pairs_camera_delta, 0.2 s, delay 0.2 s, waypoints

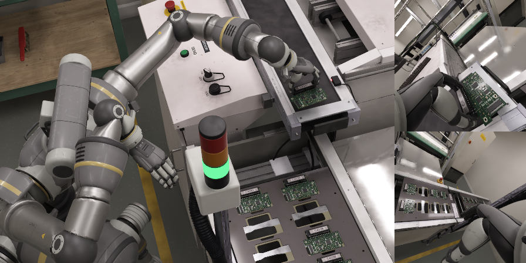R -96 98 1490, 8 63 77, 86 35 -37, 81, tips 13 -10 103, 18 89 104, 3 89 105, -11 90 102, -24 88 86. L 312 -132 1792, 8 63 77, -94 32 -16, 61, tips 13 -2 105, 20 -75 105, 5 -76 105, -9 -36 47, -18 -35 43. Camera 2405, -8 -63 -77

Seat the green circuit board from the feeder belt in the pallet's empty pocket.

R: position x=+1 y=+1 z=+0 rotation rx=+0.1 ry=-0.1 rz=+0.1 | L: position x=-6 y=+42 z=-31 rotation rx=-0.1 ry=-1.4 rz=-1.5 grip=-14 thumb thumb_x=+0 thumb_y=-22 thumb_z=-1 index index_x=-1 index_y=+11 index_z=+0 middle middle_x=+0 middle_y=+11 middle_z=-1 ring ring_x=+1 ring_y=+1 ring_z=+1 little little_x=+0 little_y=+0 little_z=+0
